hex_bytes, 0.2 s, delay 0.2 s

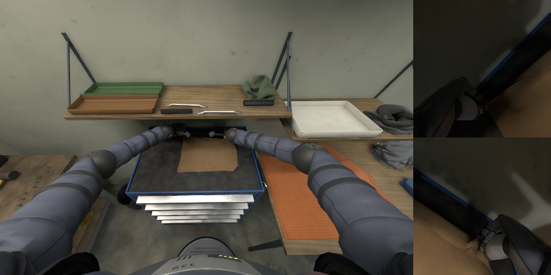R 124 659 571, 2 99 15, 9 -16 98, 0, tips 16 45 123, 22 57 125, 4 53 126, -13 49 121, -27 51 109. L -151 659 599, 4 98 17, -24 18 -96, 0, tips 13 -44 124, 20 -54 127, 3 -46 125, -12 -47 122, -28 -49 109. Base. Head 0 49. Camera 1649, 0 75 66, 100 0 0

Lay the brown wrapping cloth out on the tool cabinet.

80380D7EF80E7FB80EC227F676A80D80785E8047FF85480080082B7FE80C8507FB8027F27F3800800800CB17FB8AD80D80277E7FF7FB7908058077D98008107BA7FB800800800800800
